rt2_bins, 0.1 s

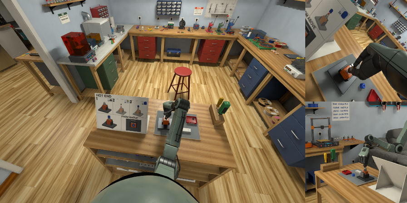R 658 -222 138, 0 1 -100, 99 16 0, 1, tips 19 42 148, 22 70 150, 8 54 76, -13 52 68. Base. Camera 110 -14 865, 69 -12 -71, -17 -98 0

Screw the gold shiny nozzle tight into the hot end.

0 128 128 128 128 128 99 255 128 128 128 128 128 128 128 128 128 128 128 128 128 128 128
